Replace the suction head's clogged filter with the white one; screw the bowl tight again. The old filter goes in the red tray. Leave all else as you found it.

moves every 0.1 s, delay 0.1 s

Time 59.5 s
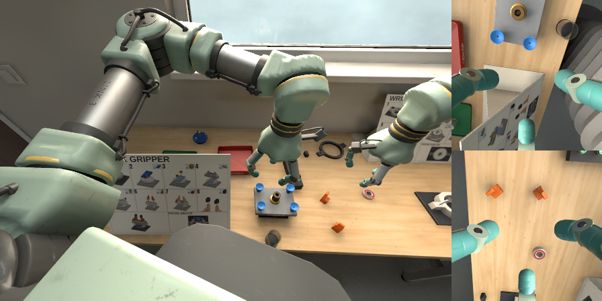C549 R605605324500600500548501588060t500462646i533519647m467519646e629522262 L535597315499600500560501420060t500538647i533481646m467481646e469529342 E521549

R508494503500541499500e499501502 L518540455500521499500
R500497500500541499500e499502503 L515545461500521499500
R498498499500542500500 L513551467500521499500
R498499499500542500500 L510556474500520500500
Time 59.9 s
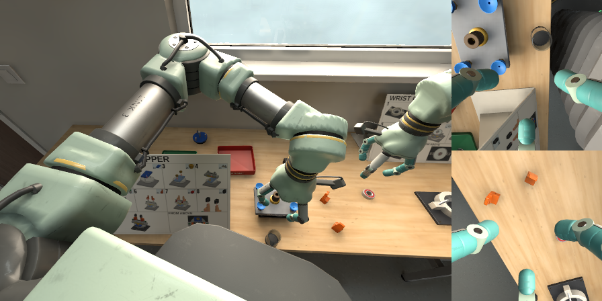C549 R609603326500600499584500554060t500462646i533519647m467519646e629522262 L541612300499600501538501408060t500538647i533481646m467481646e484538340 E521549

R498499499500542500500 L507558481499520500500
R498499499500542499500 L504557488499519499500
R498499499500542499500 L501552494500518499500
R498498499500542499500 L499543497500515499500
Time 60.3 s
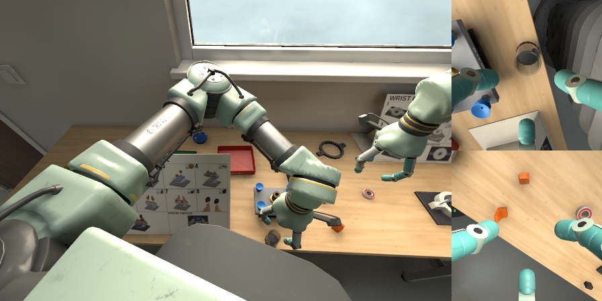C549 R609604326500600499600500505060t500462646i533519647m467519646e629523262 L544633294499600500515500401060t500538647i533481646m467481646e493551337 E521549

R498498499500538500500 L498530499500511500500
R498498499500525500500 L498516499
hold
L499500499
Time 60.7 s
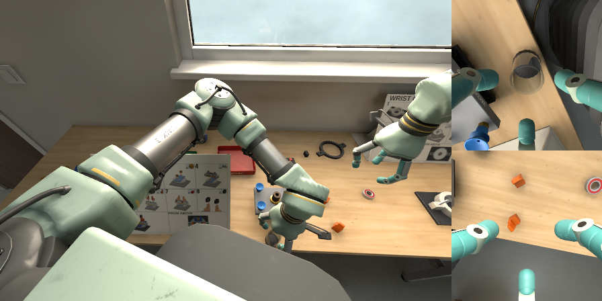C549 R609604326500600499594500465060t500462646i533519647m467519646e630524262 L544643294499600500503500400060t500538647i533481646m467481646e495558336 E521549

hold
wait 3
R498498499 L497499500
R497498499 L496499501
hold
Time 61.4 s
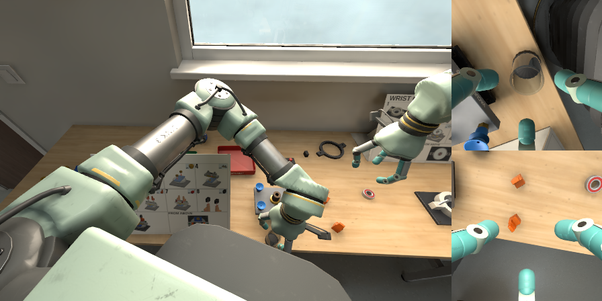C549 R609604326500600499594500465060t500462646i533519647m467519646e630524262 L544643294499600500503500400060t500538647i533481646m467481646e495558336 E521549

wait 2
R498499500
L499499499
L499502499
L499511499500500499500
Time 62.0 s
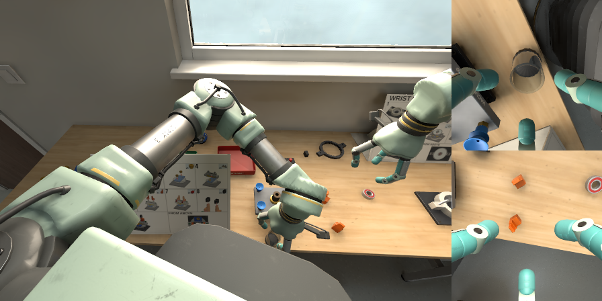C549 R608604326500600499594500465060t500462646i533519647m467519646e630524262 L544643294499600500503500400060t500538647i533481646m467481646e495558336 E521549

L499520499
L499525499
L499524499
L499520499
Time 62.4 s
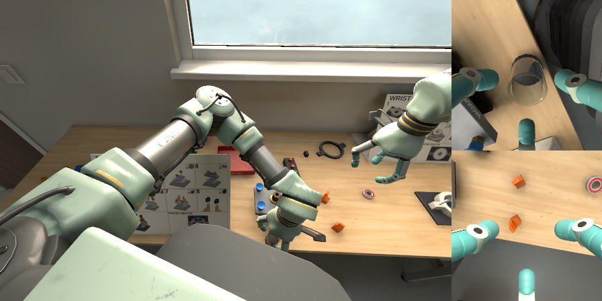C549 R608604326500600499594500465060t500462646i533519647m467519646e630524262 L544650294500600500503500400060t500538647i533481646m467481646e495563336 E521549

L499515499
L499508499
hold
hold
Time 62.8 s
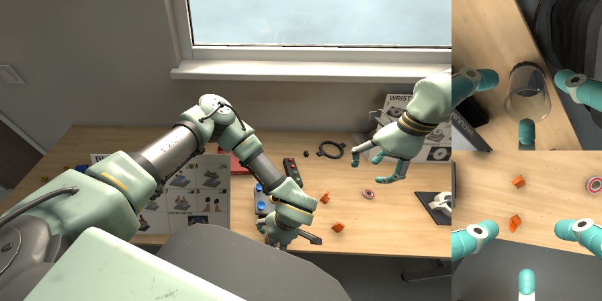C549 R608604326500600499594500465060t500462646i533519647m467519646e630524262 L544655294500600500503500400060t500538647i533481646m467481646e495567335 E521549

L499499499500501499500t500498500i499500500m501501500
Lt500495500i496502500m504502500
Lt500495500
Lt500495500i496502500m504502500
L498499499500499500500t500495500i496502500m504502500
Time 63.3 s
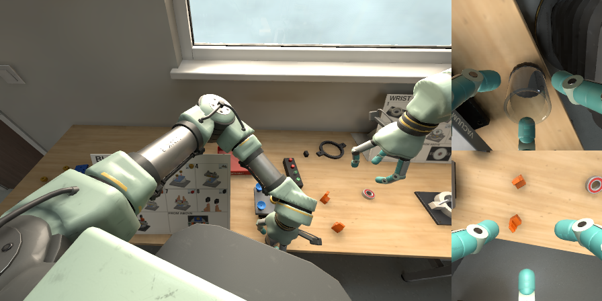C549 R608604326500600499594500465060t500462646i533519647m467519646e630524262 L544656294501600500502500400056t500535647i531482646m469482646e495567335 E521549

Lt500495500i496502500m504502500
Lt500495500i496502500m504502500
Lt500495500i496502500m504502500
Lt500495500i496502500m504502500
